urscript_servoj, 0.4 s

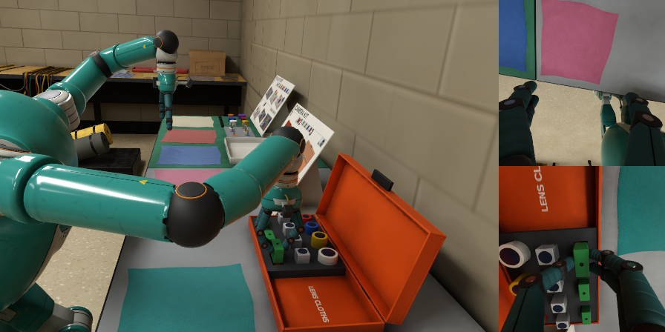R joints 106 57 -59 82 86 -99 -124, 599 -191 67, -1 0 -100, -99 14 1, 18, tips 0 -18 145, 12 17 147, -12 17 147. L joints 129 102 -69 118 -63 106 -41, 401 328 231, -1 0 -100, 0 -100 0, 126, tips 0 75 145, 12 -74 147, -12 -74 147. Torso joints 333. Base. Camera 314 -893 518, 27 90 -34, 96 -27 5
servoj([1.8430, 0.9993, -1.0359, 1.4332, 1.5093, -1.7247, -2.1597]) # right
rq_move(219) # right
set_thumb([0.000, -0.018, 0.145]) # right
set_index([0.012, 0.017, 0.147]) # right
set_middle([-0.012, 0.017, 0.147]) # right
servoj([2.2486, 1.7878, -1.1997, 2.0579, -1.0953, 1.8435, -0.7102]) # left
rq_move(0) # left
set_thumb([0.000, 0.075, 0.145]) # left
set_index([0.012, -0.074, 0.147]) # left
set_middle([-0.012, -0.074, 0.147]) # left
set_torso([0.333])
set_base([0.000, 0.000, 0.0000])

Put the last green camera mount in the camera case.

servoj([1.8336, 0.9972, -1.0380, 1.4339, 1.5032, -1.7158, -2.1608]) # right
rq_move(249) # right
set_thumb([0.000, -0.011, 0.143]) # right
set_index([0.012, 0.011, 0.145]) # right
set_middle([-0.012, 0.011, 0.145]) # right
